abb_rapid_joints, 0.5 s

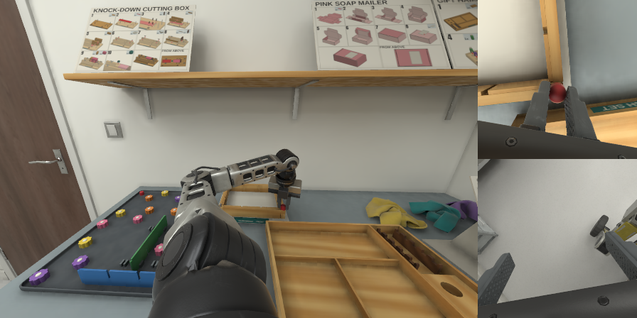R joints 146 53 -123 120 -51 115 -169, 272 -289 252, -32 -34 -88, -73 68 0, 110. L joints -44 75 55 99 -111 93 52, 324 595 81, 13 20 -97, 84 -54 0, 19. Torso joints 390. Base. Head 80 18. Camera 57 92 447, 17 94 -31, 98 -17 0
T_ROB_R: MoveAbsJ [145.5,53.2,-122.9,120.1,-51.2,115.4,-168.9], vmax, fine, tool0;
T_ROB_R: g_MoveTo 110.0;
T_ROB_L: MoveAbsJ [-43.8,74.8,54.7,98.8,-110.8,92.7,52.2], vmax, fine, tool0;
T_ROB_L: g_MoveTo 19.4;
Set_torso [389.9];
Set_base [0.0,0.0,0.0];
Set_head [80.0,17.9];

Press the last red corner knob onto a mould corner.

T_ROB_L: MoveAbsJ [-43.8,74.8,54.9,98.5,-110.8,92.8,51.9], vmax, fine, tool0;
T_ROB_L: g_MoveTo 30.4;
Set_base [0.0,-0.1,0.0];
Set_head [79.9,17.9];
